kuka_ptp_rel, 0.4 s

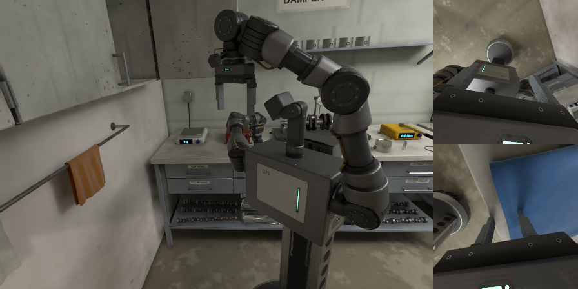R joints 70 128 126 62 73 15 -52, -436 -598 918, -9 -8 -99, -73 -67 12, 48. L joints 166 -7 -122 52 18 115 -106, 313 -41 1470, 0 0 -100, 0 -100 0, 110. Torso joints 679. Camera 764 424 1611, -59 -73 -36, -76 64 -6

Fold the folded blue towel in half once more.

R: PTP_REL {A1 0.46, A2 0.14, A3 -0.03, A4 -0.89, A5 -0.34, A6 0.64, A7 0.50}
R: GRIP(7.4)
L: PTP_REL {A1 0.09, A2 -0.16, A3 0.18, A4 -0.18, A5 -0.16, A6 0.11, A7 0.05}
